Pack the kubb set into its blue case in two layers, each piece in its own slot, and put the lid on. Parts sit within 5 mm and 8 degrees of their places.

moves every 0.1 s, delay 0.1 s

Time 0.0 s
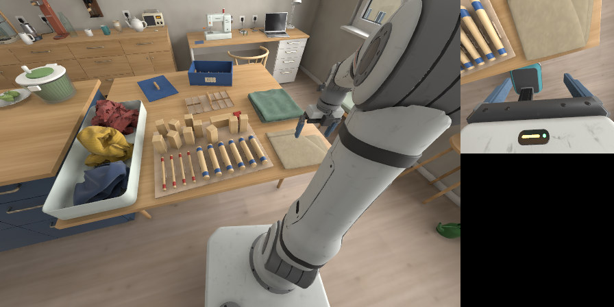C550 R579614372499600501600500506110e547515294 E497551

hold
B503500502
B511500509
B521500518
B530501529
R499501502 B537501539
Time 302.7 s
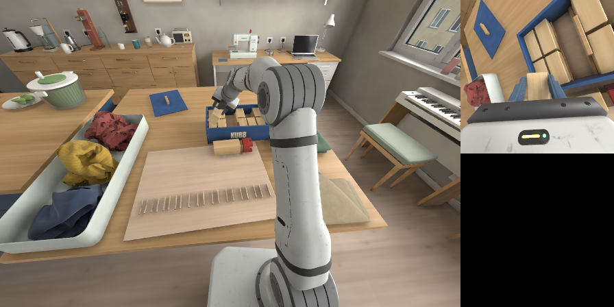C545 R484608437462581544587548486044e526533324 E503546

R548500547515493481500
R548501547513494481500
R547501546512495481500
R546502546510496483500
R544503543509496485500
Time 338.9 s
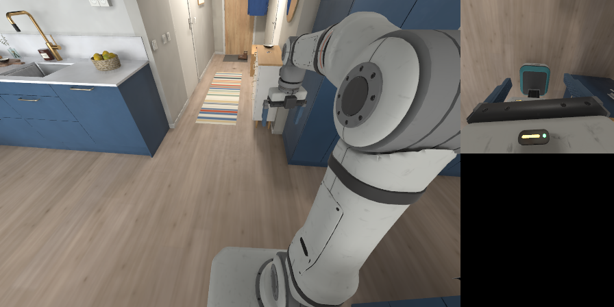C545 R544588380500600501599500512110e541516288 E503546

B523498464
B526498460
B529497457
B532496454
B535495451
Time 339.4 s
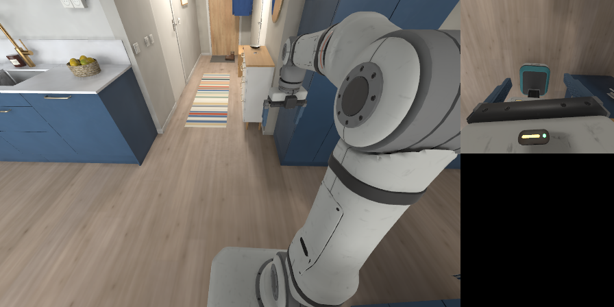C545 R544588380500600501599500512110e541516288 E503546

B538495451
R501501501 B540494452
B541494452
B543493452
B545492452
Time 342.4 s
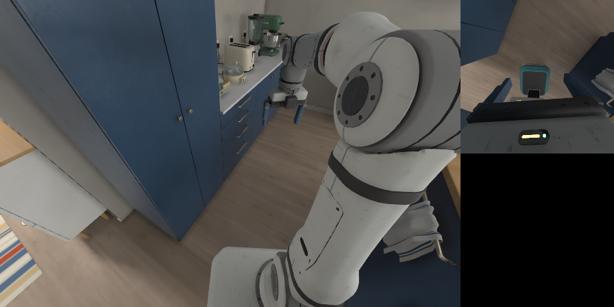C545 R545588380500600501599500512110e541516288 E503546

B544471463
B541471465
B539470467
B536469471
B532469473
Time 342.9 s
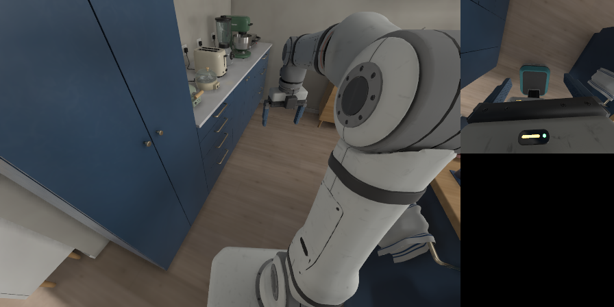C545 R545588380500600501599500512110e541516288 E503546

B529468476
B527467480
B524467482
B521467485
B518466489
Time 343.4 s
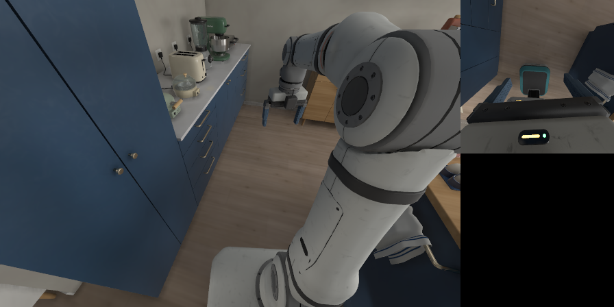C545 R545588380500600501599500512110e541516288 E503546

B515466494
B511465496
B508465500
B505464504
B502464509
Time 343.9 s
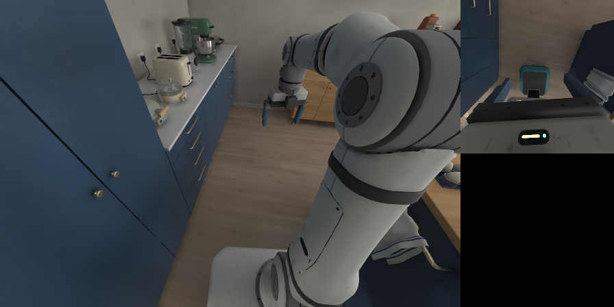C545 R545588380500600501599500512110e541516288 E503546

R499499499 B499464512
hold
hold
hold
hold
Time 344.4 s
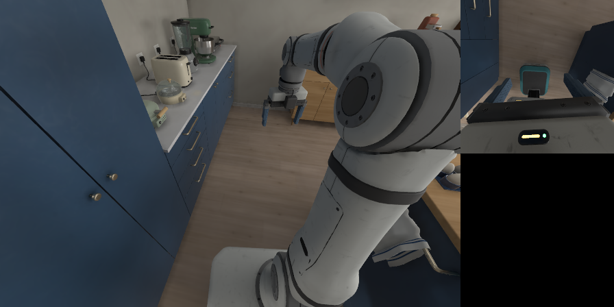C545 R544588380500600501599500512110e541516288 E503546

hold
hold
hold
hold
B500500500
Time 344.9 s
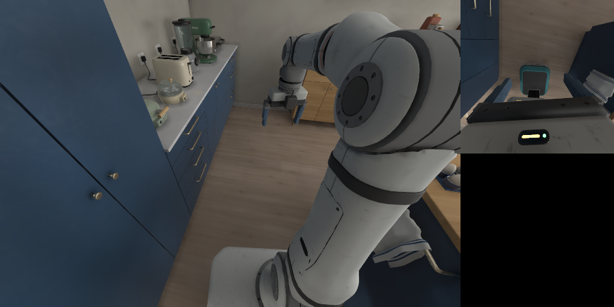C545 R544588380500600501599500512110e541516288 E503546

B502500500
B502500495
B503500491
B507499492
B511499493
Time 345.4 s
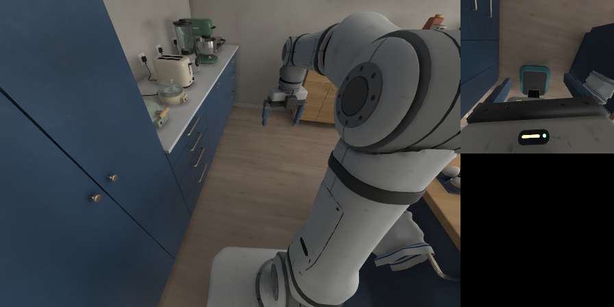C545 R544588380500600501599500512110e541516288 E503546

B514499494
B518499496
B522499497
B525499498
B527500498
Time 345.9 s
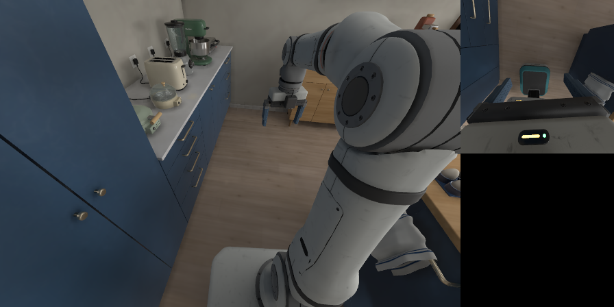C545 R544588380500600501599500512110e541516286 E503546

B529499499
B532499497
B534499497
B537499496
B539499495
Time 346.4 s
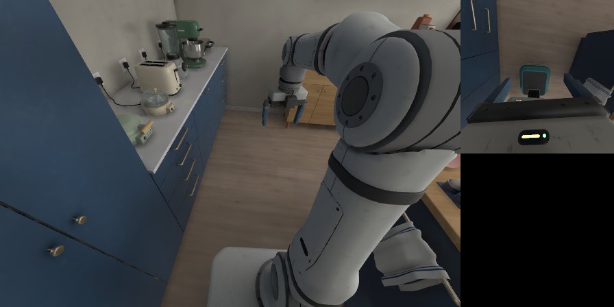C545 R544588380500600501599500512110e541516286 E503546

B541499494
B543499493
B546499492
B547499491
B548499491
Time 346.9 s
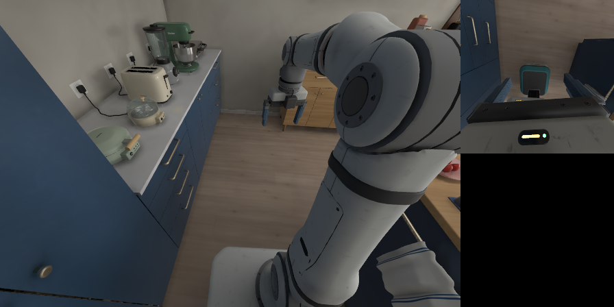C545 R544588380500600501599500512110e541516285 E503546

B550499490
B552499490
B553498489
B553498488
B554498489
